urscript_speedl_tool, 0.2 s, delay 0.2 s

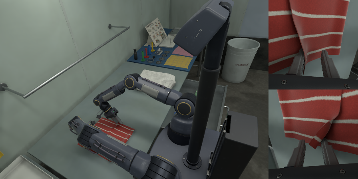R -210 917 796, 53 79 -31, -68 61 40, 30. L -324 918 599, 54 79 -31, 68 -62 -39, 30. Base. Camera 1772, -7 61 79, 99 11 0

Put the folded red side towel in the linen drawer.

speedl(in_tool([-0.003, 0.002, -0.039, -0.40, -0.01, 0.01]), a=5) # right
rq_move(186) # right
speedl(in_tool([0.001, -0.001, -0.040, 0.45, 0.00, 0.00]), a=5) # left
rq_move(185) # left
set_base([0.000, 0.000, 0.00])
